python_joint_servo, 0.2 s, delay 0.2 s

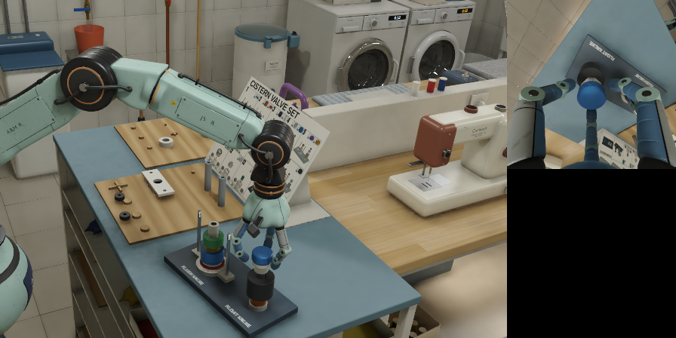R joints 32 42 64 4 69 -142, 528 -326 157, 0 0 -100, -33 94 0, 55, tips 0 -36 147, 30 18 147, -31 18 147. Torso joints 300. Base. Camera 73 -1218 902, 37 79 -48, 92 -39 6
arm.servo_j([0.555, 0.726, 1.119, 0.061, 1.211, -2.480])
arm.gripper.move(0.055)
arm.move_thumb(0.000, -0.036, 0.147)
arm.move_index(0.030, 0.018, 0.147)
arm.move_middle(-0.031, 0.018, 0.147)
torso.move(0.300)
base.move(0.000, 0.000, 0.000)

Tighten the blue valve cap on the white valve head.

arm.servo_j([0.556, 0.718, 1.132, 0.064, 1.199, -2.786])
arm.gripper.move(0.056)
arm.move_thumb(0.000, -0.036, 0.146)
